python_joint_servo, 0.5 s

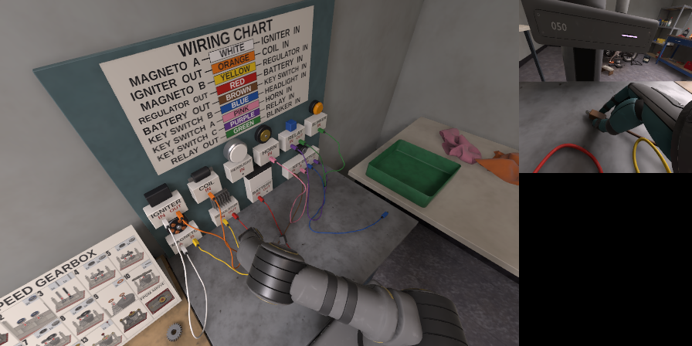R joints -39 69 -35 91 -146 -85 31, 319 33 12, -31 -50 -81, -85 53 0, 4, tips 14 27 105, 13 51 106, 5 36 62. Torso joints 596. Base. Camera 124 252 800, 60 -40 -69, -62 -78 -8
arm.servo_j([-0.678, 1.207, -0.608, 1.586, -2.557, -1.489, 0.543])
arm.gripper.move(0.004)
arm.move_thumb(0.014, 0.027, 0.105)
arm.move_index(0.013, 0.051, 0.106)
arm.move_middle(0.005, 0.036, 0.062)
torso.move(0.596)
base.move(0.000, 0.000, 0.000)

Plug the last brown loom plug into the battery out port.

arm.servo_j([-0.689, 1.184, -0.660, 1.692, -2.594, -1.446, 0.467])
arm.gripper.move(0.000)
arm.move_thumb(0.014, 0.044, 0.099)
arm.move_index(0.016, 0.034, 0.100)
arm.move_middle(0.005, 0.037, 0.057)
